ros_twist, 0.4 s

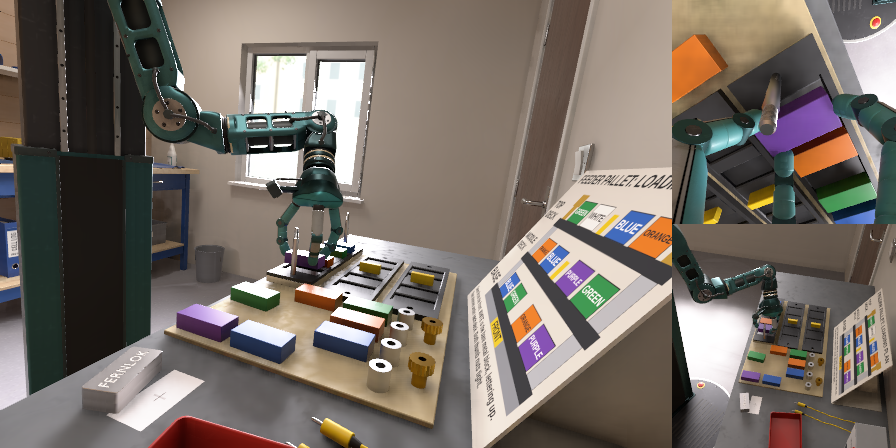R 328 271 62, 0 0 -100, -80 59 0, 54, tips 0 -27 152, 47 27 153, -22 13 152. Base. Camera 799 -158 235, -69 71 -17, 70 71 10

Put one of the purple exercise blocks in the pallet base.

twist: {linear: {x: -0.005, y: -0.002, z: -0.019}, angular: {x: 0.00, y: 0.00, z: 0.00}}
gripper: {position: 0.040}
thumb: {thumb_x: 0.000, thumb_y: 0.000, thumb_z: 0.000}
index: {index_x: 0.000, index_y: 0.000, index_z: 0.000}
middle: {middle_x: 0.000, middle_y: 0.000, middle_z: 0.000}
cmd_vel: {linear: {x: 0.000, y: 0.000}, angular: {z: 0.000}}
